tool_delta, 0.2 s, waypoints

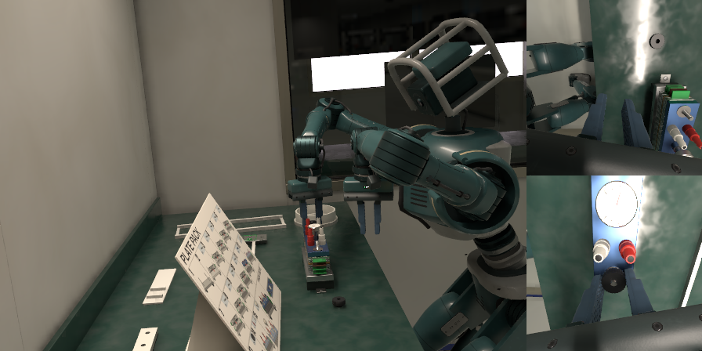R 96 468 1490, 0 100 1, -97 0 -26, 29. L 218 428 1282, 0 100 0, -97 0 25, 22. Base. Camera 1365, -2 21 98, 100 8 0

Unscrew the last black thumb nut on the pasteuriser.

R502499499500501445471 L500500500 B500500500
